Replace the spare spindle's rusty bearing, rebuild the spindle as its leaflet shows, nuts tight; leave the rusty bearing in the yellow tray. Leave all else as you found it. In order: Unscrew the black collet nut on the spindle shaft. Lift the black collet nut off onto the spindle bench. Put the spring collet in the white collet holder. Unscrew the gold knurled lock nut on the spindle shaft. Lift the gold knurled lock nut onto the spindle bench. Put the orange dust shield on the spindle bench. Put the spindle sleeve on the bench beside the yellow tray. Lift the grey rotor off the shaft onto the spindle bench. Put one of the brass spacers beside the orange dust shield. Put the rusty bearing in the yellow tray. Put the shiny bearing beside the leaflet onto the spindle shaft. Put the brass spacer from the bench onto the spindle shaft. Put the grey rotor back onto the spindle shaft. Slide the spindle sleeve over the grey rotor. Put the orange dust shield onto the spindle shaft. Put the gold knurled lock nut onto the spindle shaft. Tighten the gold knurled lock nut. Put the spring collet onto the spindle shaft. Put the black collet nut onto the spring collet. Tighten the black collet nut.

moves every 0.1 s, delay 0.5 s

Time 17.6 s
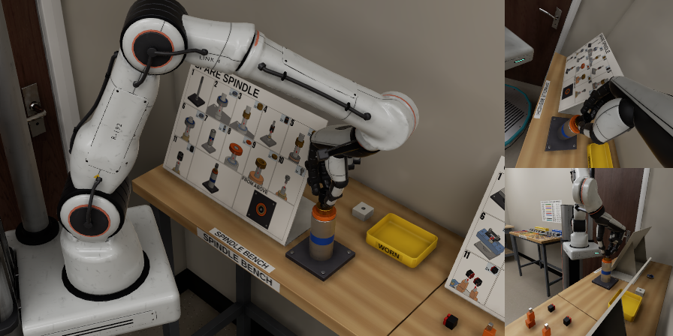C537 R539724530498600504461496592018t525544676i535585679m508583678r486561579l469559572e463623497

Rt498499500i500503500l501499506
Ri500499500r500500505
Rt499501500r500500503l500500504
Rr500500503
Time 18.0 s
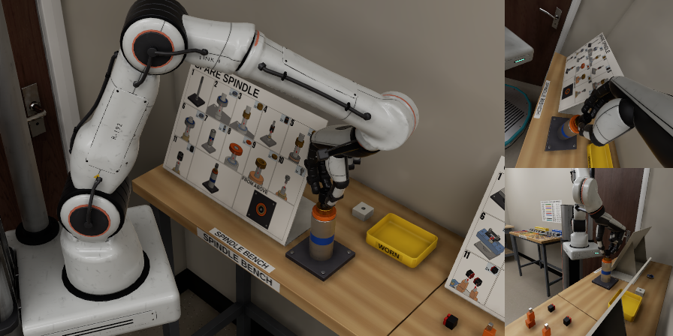C537 R539724530498600504461496592026t524541676i534589677m508587677r486560580l469558573e463623497

Rl500500502
R498499500500504500500r500500502l501500502
R498498501500512500500
R498497501500518500500
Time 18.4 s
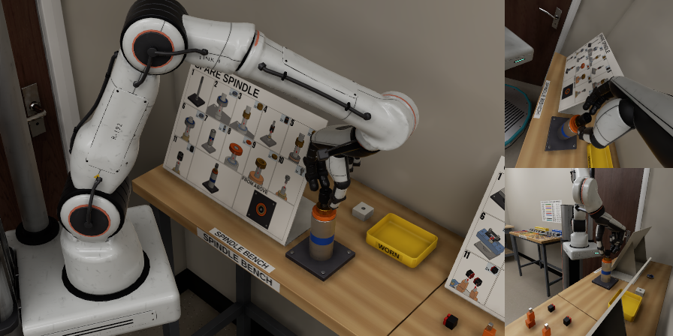C537 R539724530498600504461496592040t522536676i534598678m509597678r486558590l470556581e463623497

R498498501500519500500
R499498501500519499500
R499498501500519499500
R499497501500519499500t500494500i500506500m500506500
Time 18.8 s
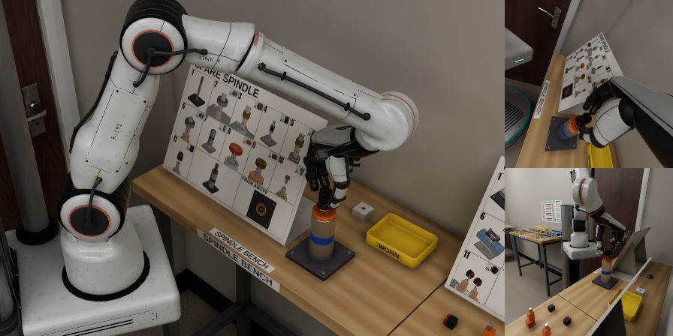C537 R539724530498600504466496594040t521536676i534597678m509597678r486558594l470556584e460622497

R499498502500519499500t500488500i500511500m500512500
R500498502500519499500t500489500i500511500
R500498502500518499500t500493500
R501498502500519499500
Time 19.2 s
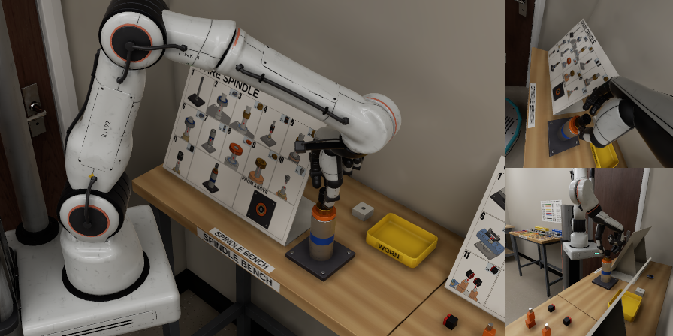C537 R539724531499600504494496600040t521536676i534597678m509597678r486558594l470556584e452619496

R501498503500519498500
R501500503497517500500
R502503504492515503500
R504504504489513506500
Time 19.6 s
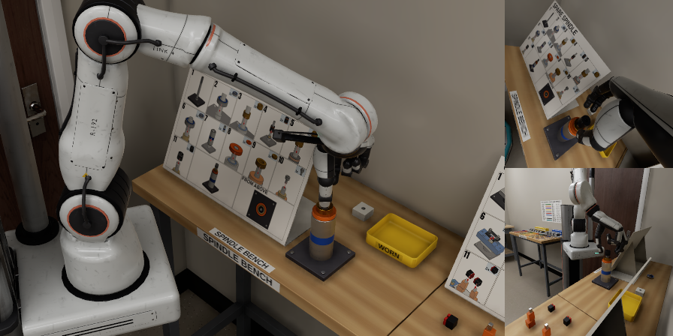C537 R539723532500600504523497597062t521525676i534609678m509609678r486558594l470556584e442617496

R505504503488513507500
R505504502488513507500
R504504501489512508500
R502504500490511508500
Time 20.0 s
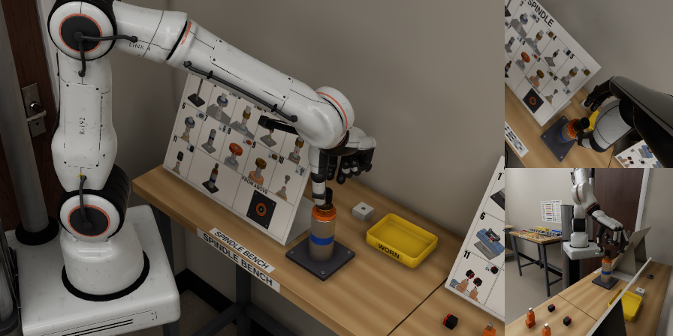C537 R540723533499600500548500588065t521523676i534610678m509609678r486558594l470556584e436616497

R502506499490510509500
R501505500491507508500
R501503500494503506500
R500501499497500503500
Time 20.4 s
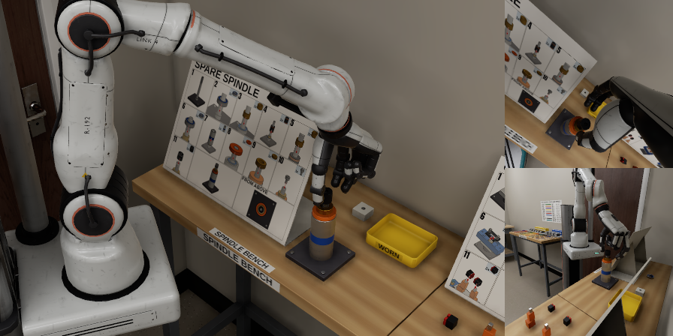C537 R541725533488598486562519576065t521523676i534610678m509609678r486558594l470556584e439616498

hold
hold
R499499500500500500500
R499499500
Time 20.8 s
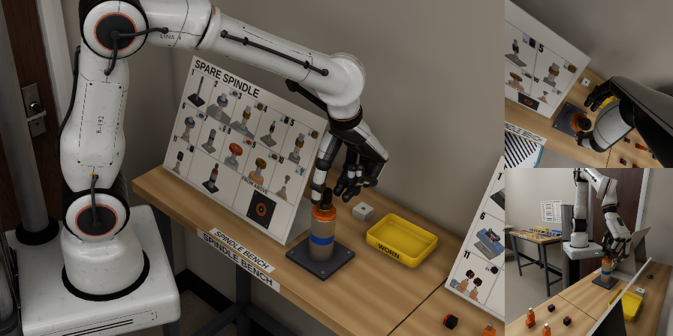C537 R542728533471592474569539561065t521523676i534610678m509609678r486558594l470556584e448618501

hold
hold
R504499498
R509499497
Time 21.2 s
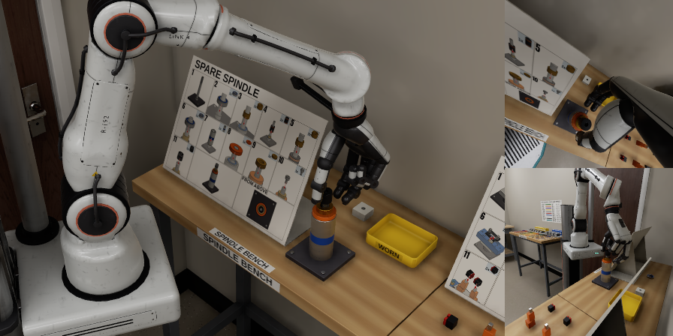C537 R542728533469591473568541561065t521523676i534610678m509609678r486558594l470556584e449618502

R510500499
R509500501
R508499502
R507499502t501504500
R506499503t501506500
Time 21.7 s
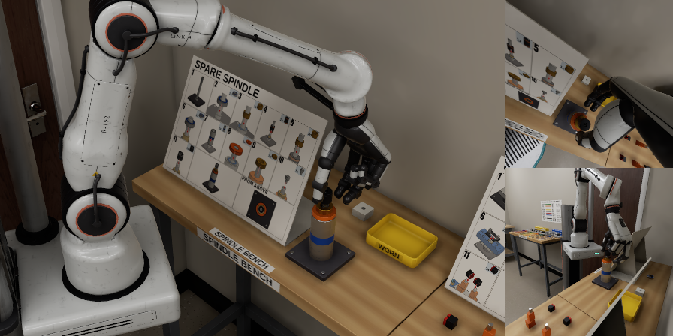C537 R544728532469591473568541561065t521523676i534610678m509609678r486558594l470556584e451619502

R506499503t501508500
R505499504t502510500
R505499505t504510500
R503499506
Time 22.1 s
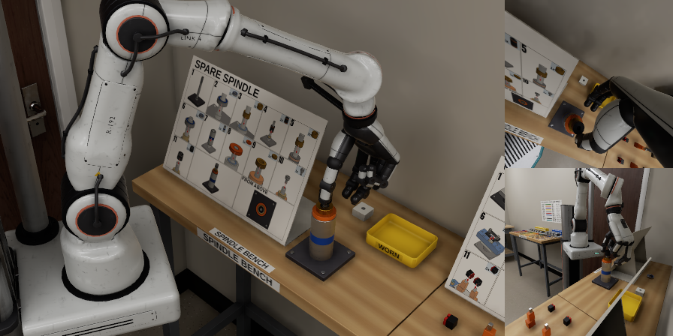C537 R547728533469591473568541561070t520518677i534610678m509609678r486558594l470556584e454620503

R502500507t506507499
R500500507
R499500507t506503499
R498499507t506500500
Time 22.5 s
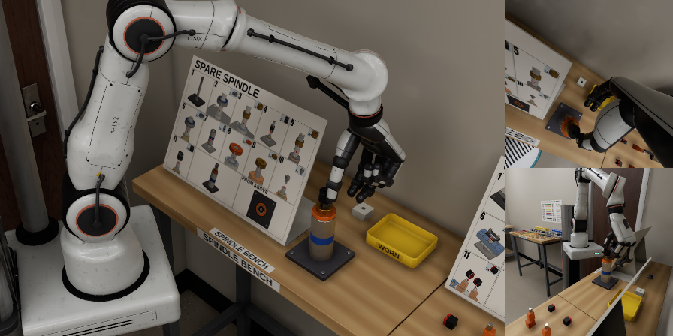C537 R550728534469591472568541561066t518522677i534610678m509609678r486558594l470556584e457621504

R497499507t506497501
R495500506t506495501
R494500505t506494501
R493500505t504492501
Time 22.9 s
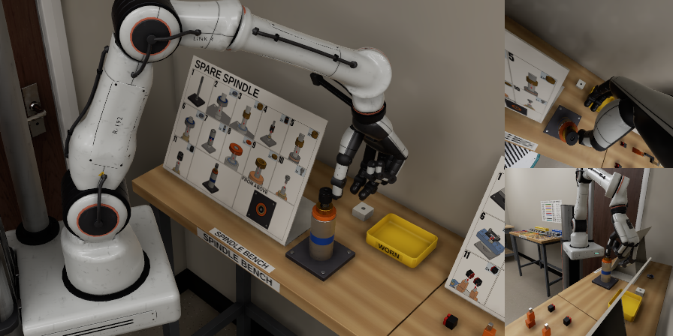C537 R551728537470591472568541561058t520530676i534610678m509609678r486558594l470556584e458621505

R492500504t502492501
R492500502t500491501
R492500501t499491501
R491500499t499490501
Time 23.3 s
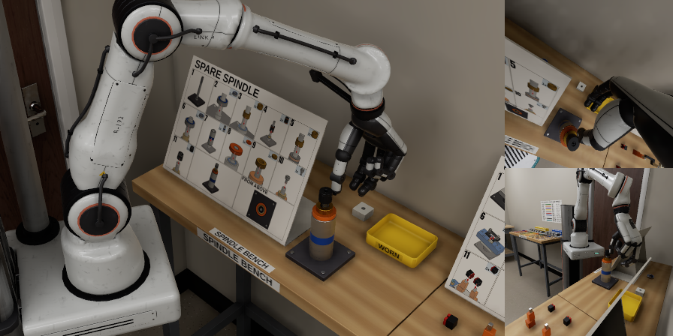C537 R551727540469591472568541561058t524530676i534610678m509609678r486558594l470556584e458621505

R490500498t499489501
R489500496t498487501
R491501495t496486501
R493500494t494489500
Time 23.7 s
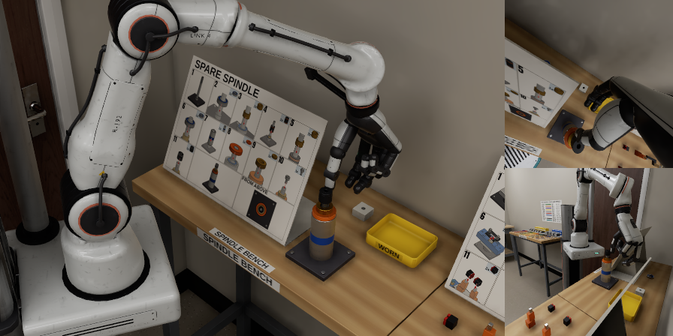C537 R548727542470591472568541561060t524528676i534610678m509609678r486558594l470556584e456621505

R494500493t493492500
R495499492t492495500
R496499492t492498500
R497499492t492501499
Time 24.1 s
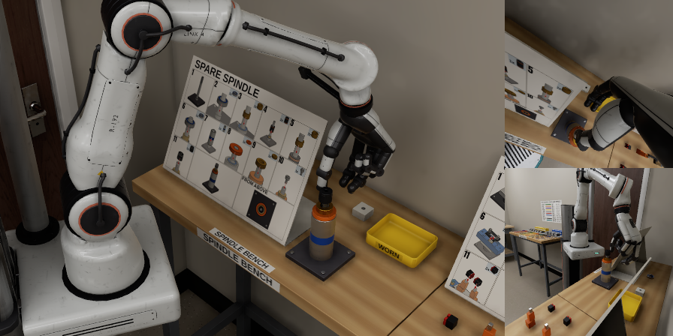C537 R545727541469591473568541560066t527522677i534610678m509609678r486558594l470556584e453620505

R499499492t494504499
R500499491t495505499
R501499491t495506499
R503499492t495507499
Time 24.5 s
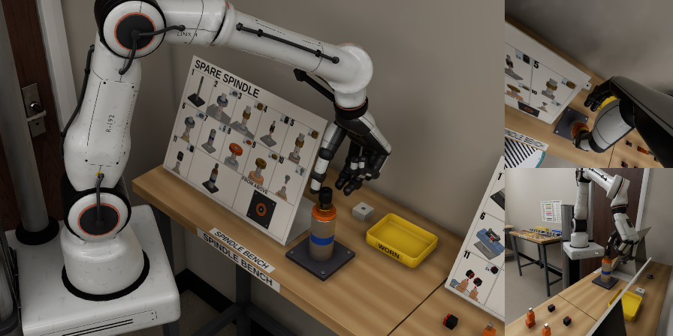C537 R543727539469591473568541560073t523515677i534610678m509609678r486558594l470556584e451619504

R504499493t496508499
R505499494t497509500
R506499495t498510500
R507499496t499510500
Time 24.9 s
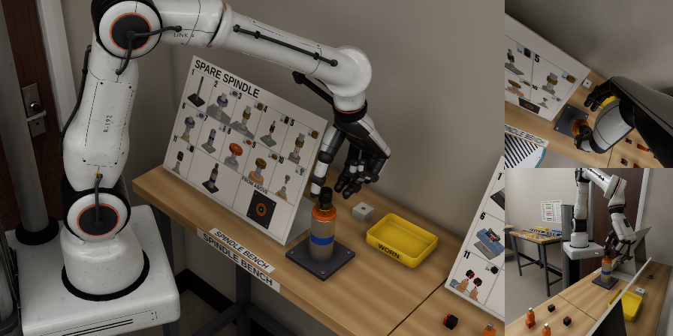C537 R543727536469591473568541560071t520517677i534610678m509609678r486558594l470556584e451619503

R507500497t500511499
R507500499t502511499
R506499500t503510499
R506499502t504509499
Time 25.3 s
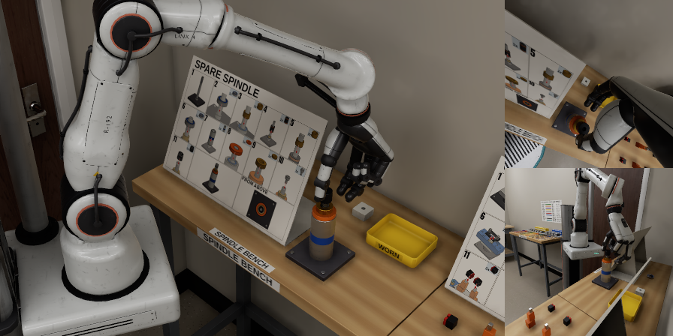C537 R544727534469591473568541561070t518518677i534610678m509609678r486558594l470556584e452619503

R505499503t505508499
R504500504t506507500
R504500505t506505500
R503499506t507503500
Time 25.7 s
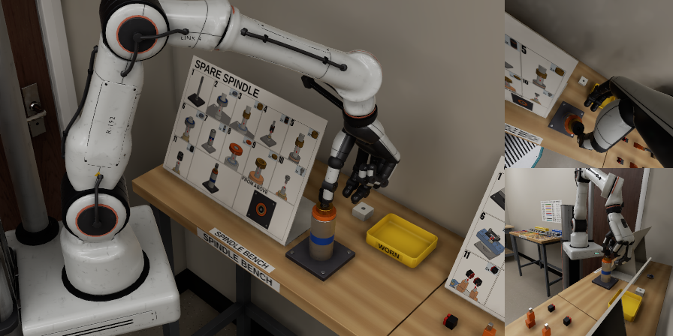C537 R547727533469591473568541561066t516522676i534610678m509609678r486558594l470556584e454620503

R501499506t506501500
R500499506t506499501
R499499507t506497501
R498499507t506496501
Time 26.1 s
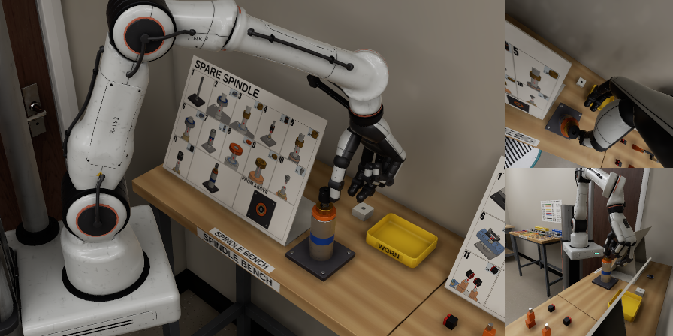C537 R550727534469591473568541561059t518529676i534610678m509609678r486558594l470556584e457621504

R496500507t506495501
R495500506t506493501
R493500506t507492501
R492500505t506491501
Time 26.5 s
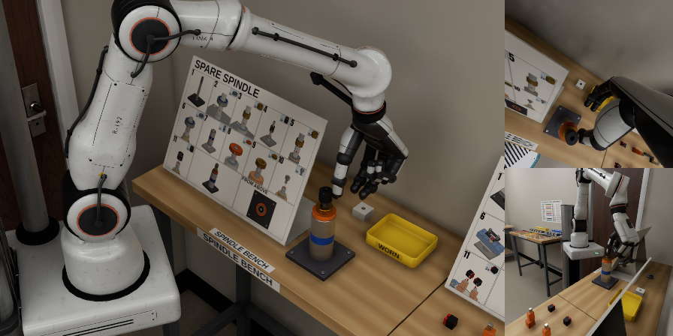C537 R551727537470591472568541561058t520530676i534610678m509609678r486558594l470556584e458621505

R492501503t503490500
R492500501t500490500
R491500501t499489500
R491500500t498488501
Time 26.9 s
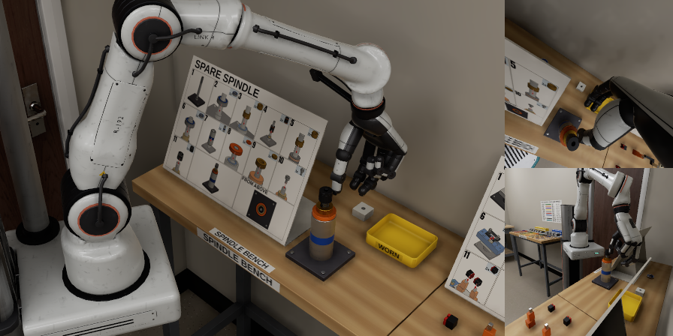C537 R551727539470591472568541561058t522530676i534610678m509609678r486558594l470556584e458621505

R490500498t498487501
R490500496t497487501
R492500495t494488500
R494500494t493492500
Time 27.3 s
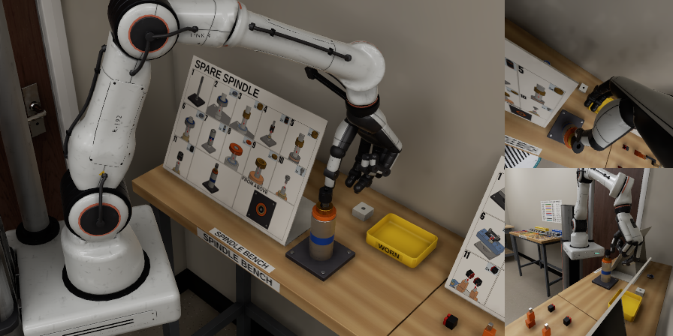C537 R548727542470591472568541561060t525528676i534610678m509609678r486558594l470556584e456621505

R494500493t492495500
R495499493t492498500
R496499492t492500500
R497499491t493502500
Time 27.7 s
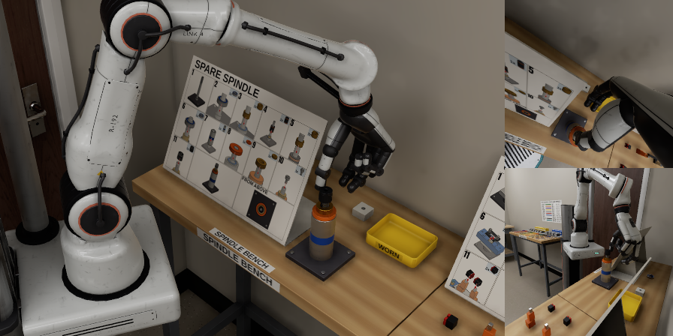C537 R545727541469591473568541560069t527519677i534610678m509609678r486558594l470556584e453620505

R499499491t493504499
R500499492t494506499
R501500492t495507499
R503499492t496507499
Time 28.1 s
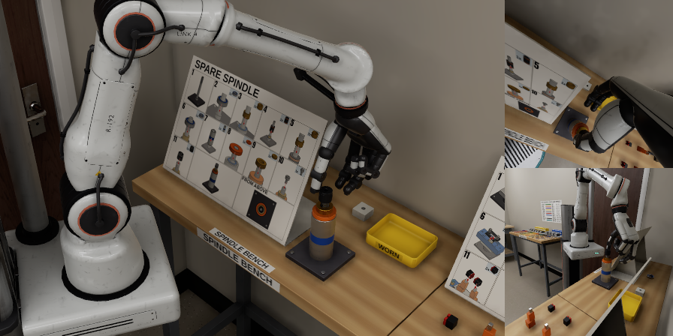C537 R543727540469591473568541560072t523516677i534610678m509609678r486558594l470556584e452619504

R504499493t496508499
R503499495t497509499
Rt497510499
Rt499510499
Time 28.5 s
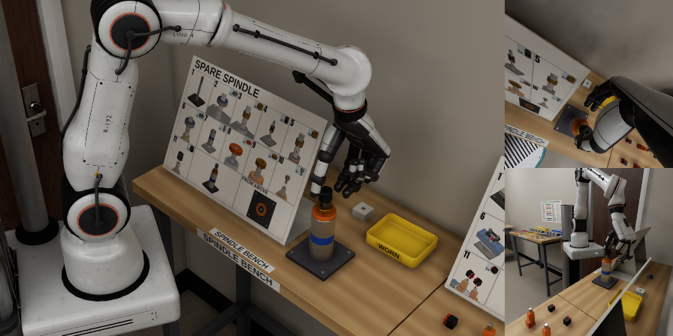C537 R542727537469591473568541560071t520517677i534610678m509609678r486558594l470556584e451619503

Rt499511499
Rt500512499
R504499498
R506499497t501513500
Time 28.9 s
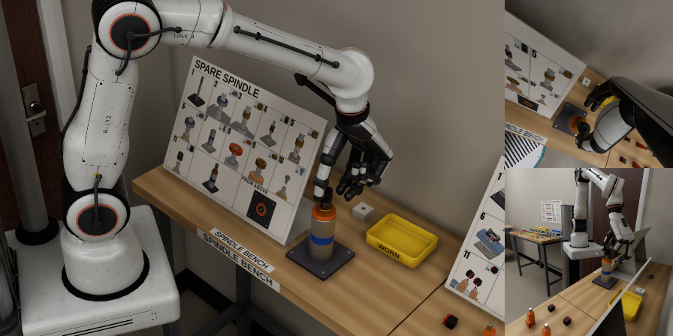C537 R543727534469591473568541560069t519519676i534610678m509609678r486558594l470556584e451619502

R507499497
R508499498t501514499
R508499500t502514499
R507499501t503514499
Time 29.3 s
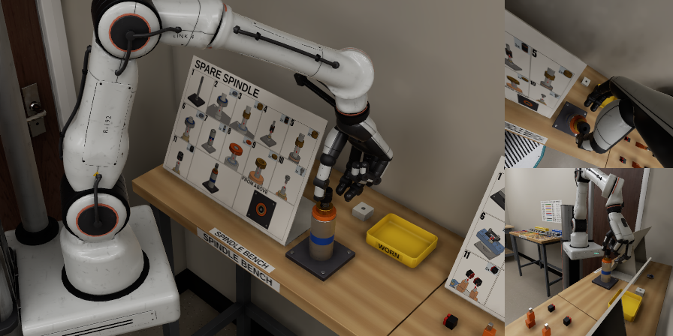C537 R543727534469591473568541561069t519519676i534610678m509609678r486558594l470556584e451619502

R506500502t505512499
R505500504t506510499
R504499505t507507499
R504499505t507504499
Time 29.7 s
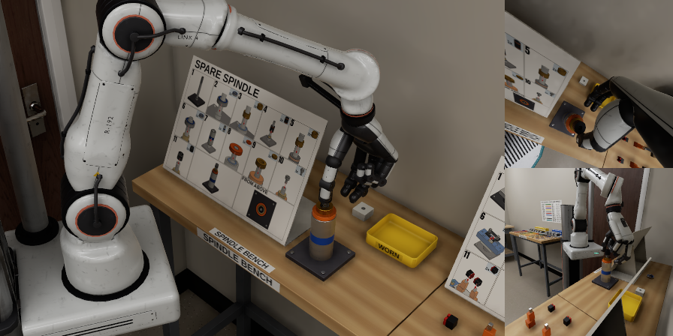C537 R547727533469591473568541561065t517523677i534610678m509609678r486558594l470556584e453619503

R503500505t507500500
R501500506t506497500
R500499507t505494501
R499499506t504492501
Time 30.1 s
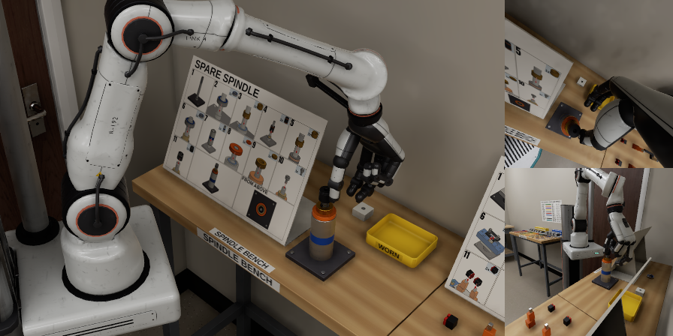C537 R549727534469591473568541561057t518531676i534610678m509609678r486558594l470556584e455620503

R497499507t504492501
R496499507t505492501
R495499507t506491501
R493500506t506490501
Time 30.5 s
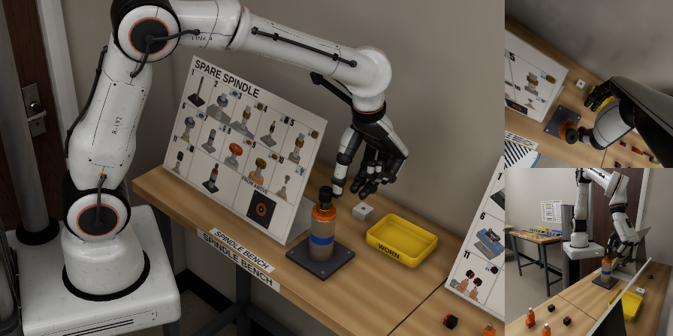C537 R551727536470591472568541561056t521532675i534610678m509609678r486558594l470556584e458621504

R492500505t506489501
R492500503t503488501
R492500501t501488501
R491500500t499488501
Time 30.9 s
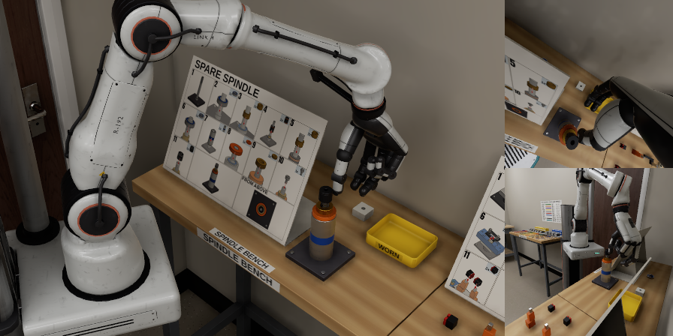C537 R551727539470591472568541561058t521530676i534610678m509609678r486558594l470556584e458621505

R490500499t498487501
R490500498t497486501
R491501496t495486501
R493500495t493490500
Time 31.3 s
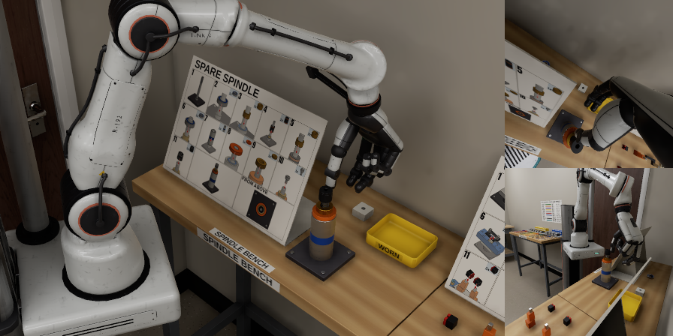C537 R549726541470591472568541561061t526527676i534610678m509609678r486558594l470556584e456621505

R494500494t492493500
R494499493t492497499
R494499492t492499499
R496499492t492501499
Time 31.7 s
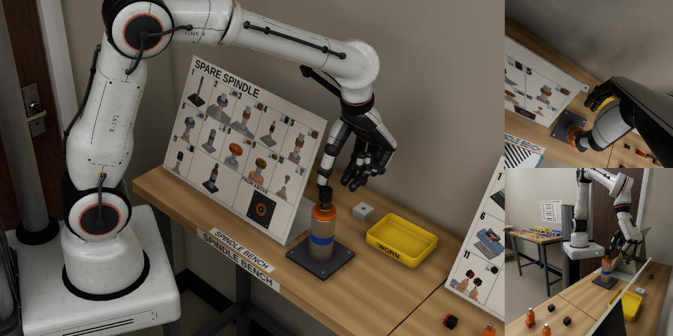C537 R546727542469591473568541560068t527520677i534610678m509609678r486558594l470556584e454620505

R498499492t493503500
R499499491t493504500
R500499491t494506500
R501499492t494507499
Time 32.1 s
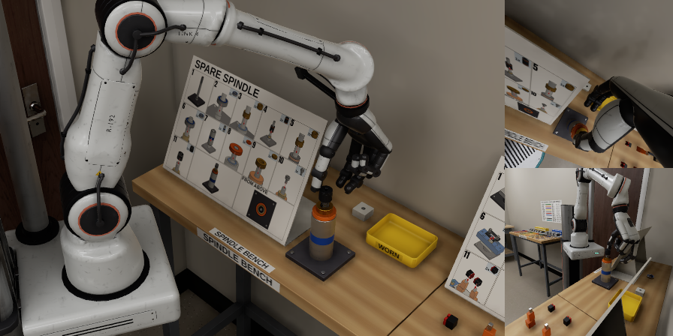C537 R543727540469591473568541560072t524516677i534610678m509609678r486558594l470556584e452619504

R503499492t495508499
R504500493t496508499
R505500494t497509499
R506499495t498510499
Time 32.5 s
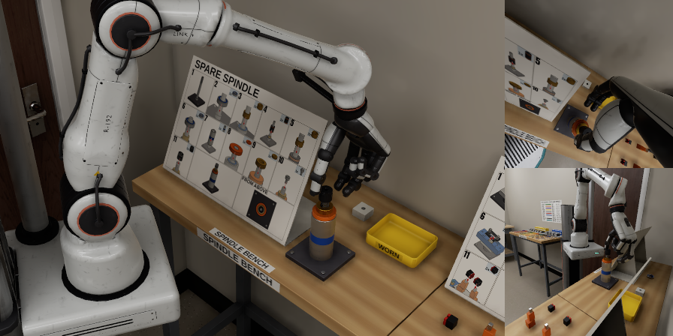C537 R542727537469591473568541560072t521516677i534610678m509609678r486558594l470556584e451619503

R507499496t499511499
R507499497t501511499
R507499499t502511499
R506499500t504510499
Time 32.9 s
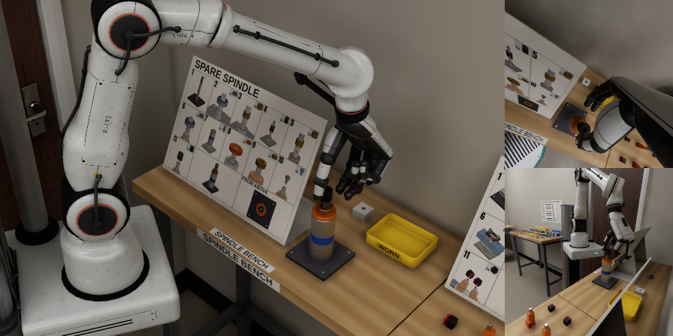C537 R543727535469591473568541560070t518518677i534610678m509609678r486558594l470556584e451619502

R506500502t505509500
R505500503t506508500
R505499504t507506500
R504499505t507504500
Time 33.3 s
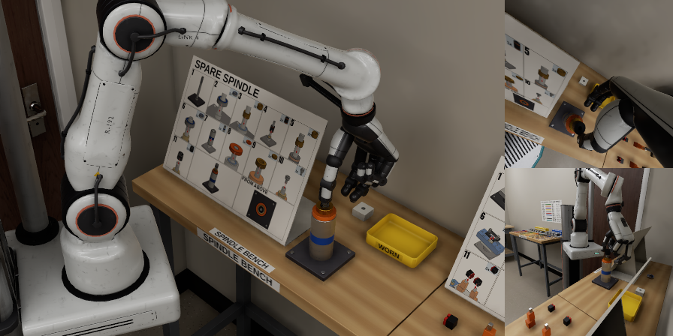C537 R546726533469591473568541561066t516522676i534610678m509609678r486558594l470556584e453619502

R502500506t507502500
R501499506t506501500
R500499507t506499500
R499499507t506497500
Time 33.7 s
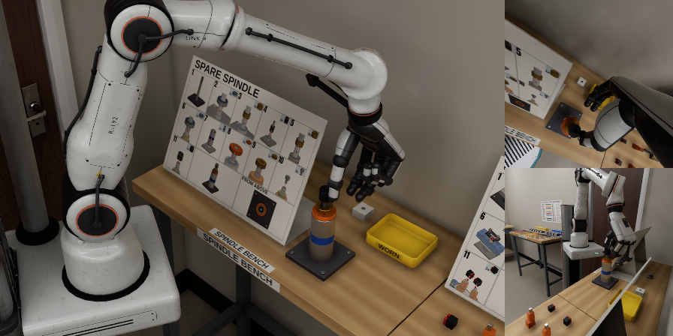C537 R550726534469591473568541561060t518528676i534610678m509609678r486558594l470556584e456620503

R498500507t506496501
R496500507t506495501
R494500506t507494501
R493500506t507493501
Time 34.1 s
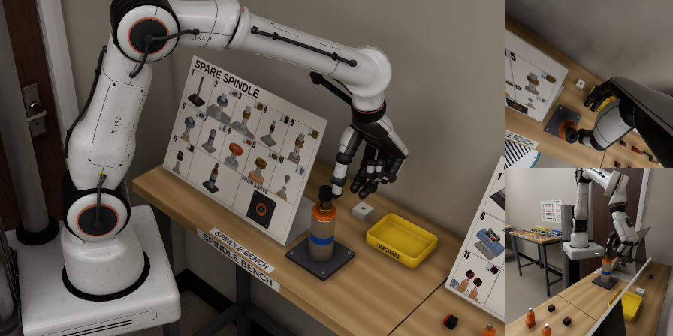C537 R551726536470591472568541561058t520530676i534610678m509609678r486558594l470556584e457621504

R492500505t506491501
R492500503t503491501
R492500502t501490501
R492500501t499489501
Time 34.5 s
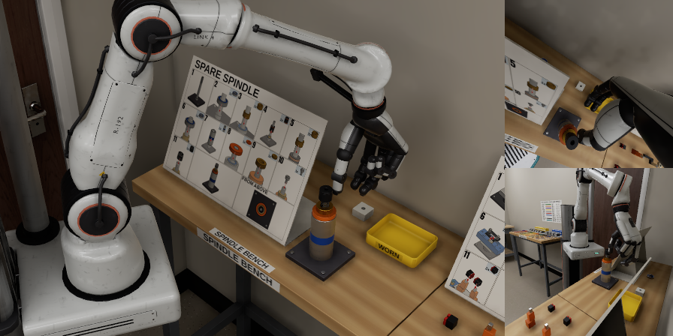C537 R551726539470591472568541561058t521530676i534610678m509609678r486558594l470556584e458621505

R491500499t498489501
R490500497t497488501
R491500496t496488500
R493500495t494490500
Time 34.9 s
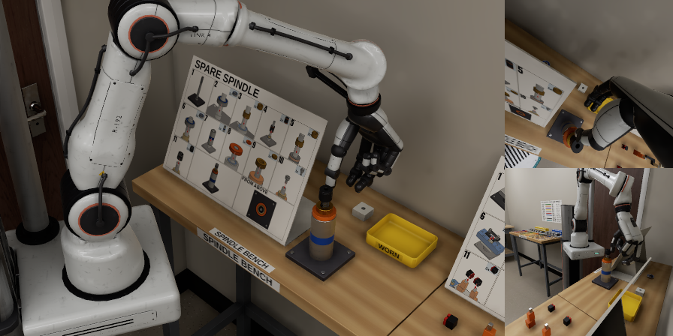C537 R549726541469591472568541561060t526528676i534610678m509609678r486558594l470556584e456621505

R494500494t492492500
R494500493t491495500
R494499493t491497500
R496499492t491499499
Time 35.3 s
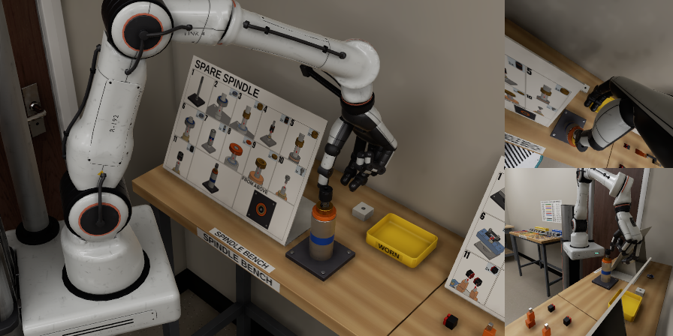C537 R546726542469591473568541561065t528523677i534610678m509609678r486558594l470556584e454620505

R497499491t492501499
R497499491t493503499
R497499490t494505499
R497500489t495506499
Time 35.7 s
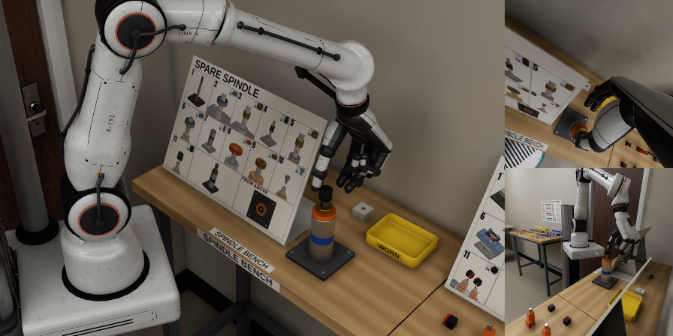C537 R543726540469591473568541560071t525517677i534610678m509609678r486558594l470556584e452619504

R498500489t497506500
R498499489t500506500
R499499492t503503500
Rt505501500
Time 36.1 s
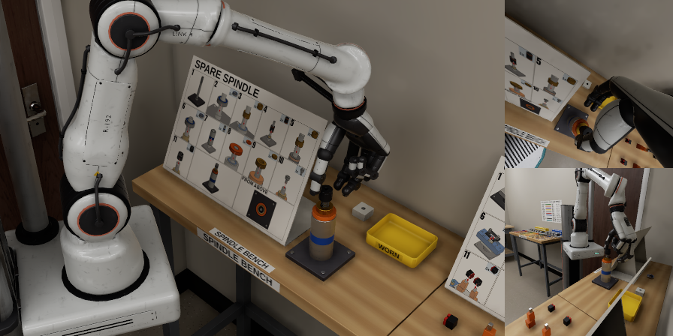C537 R542726537469591473568541560071t519517677i534610678m509609678r486558594l470556584e450619503

hold
R499499500
Rt501499500
hold
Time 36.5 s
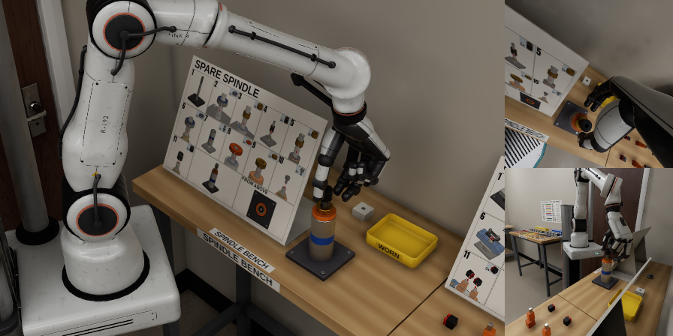C537 R542726533469591473568541561065t516523676i534610678m509609678r486558594l470556584e449618502

R498497498503501496500t500505500i500495500m500494500
R496494496508502490500t500511500i500489500m500488500
R493492494511503486500t500511500i500488500m500489500
R492493494512503485500t500503500i500495500
R493494495512503485500t500498500i500501500m500499500
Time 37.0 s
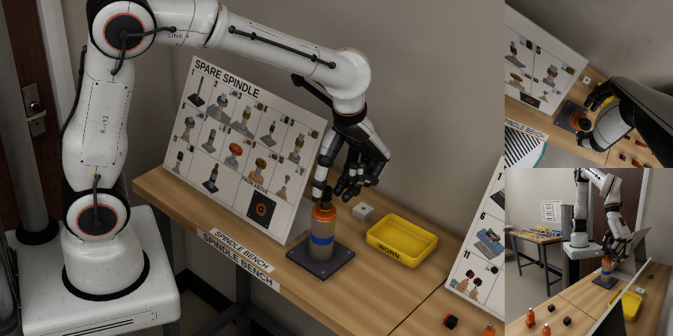C537 R542726533469591473568541561065t521524676i534610678m509609678r486558594l470556584e449618502

R494495495512503485500t501503500i500498500m500497499r500500498l500500499
R494496495509504488500t501511498i499494499m500494498r500500496l500500496
R495498495505506493500t500501500i500498500m501500500r500499500l500500501
R496500497503505497500t500499500i500501500m500501500l500500502
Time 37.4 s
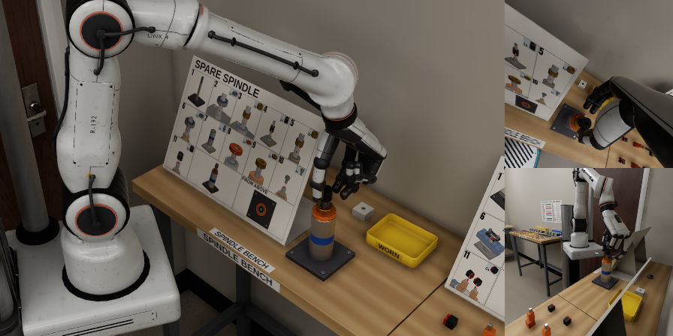C537 R541724532483597485575523563044t521533676i534598678m509598678r486558594l470556584e434616498

R497501498t500504500i500498500m500499500r499500500l501500500
R498500498500501500500t501513498i499494499m500494499r500500496l501501496
Rt500500501i500500501m500502501r500500501l500500501
Ri501503501l500500502
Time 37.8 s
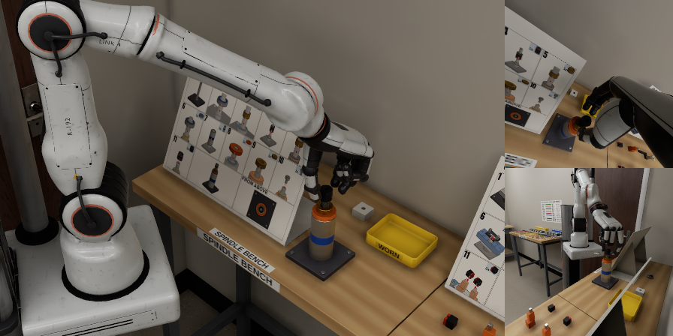C537 R539722531502600501580498560035t522538676i533595677m509593677r486557591l470556582e421616496

R500500500t499493502
R500500500t500504500i500494500m500495500
Rt500507500i500494500m500495500
Rt500507500i500494500m500494500
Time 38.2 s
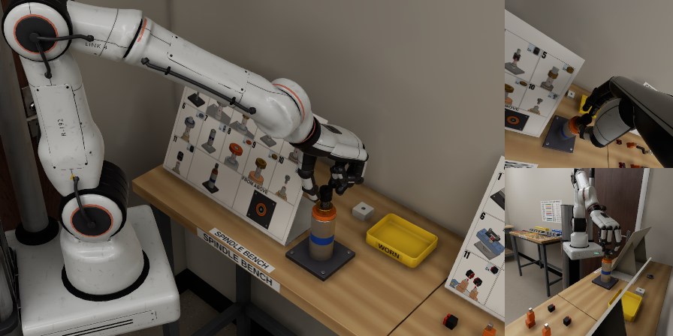C537 R539723530503600502582496557027t522543675i533592677m509591677r486557590l470556582e419616496

Rt500505500i500494500m500495500
Rt500500499i500494500m500495500
Ri500493500m500494500
Ri500498500m500495500
